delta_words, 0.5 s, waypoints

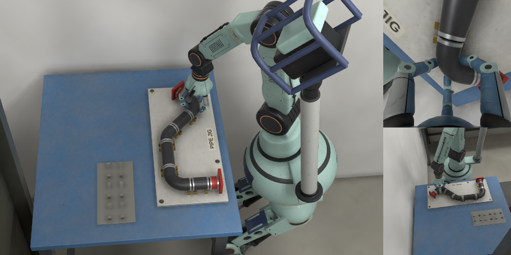R 78 1558 1432, -3 100 2, -56 -4 83, 43, tips 0 -27 145, 31 17 147, -22 14 145. Camera 2453, 3 76 65, 100 -4 0

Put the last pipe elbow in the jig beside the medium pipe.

R up 2 tipaway 0 open 9t500494500i505503500m495503500
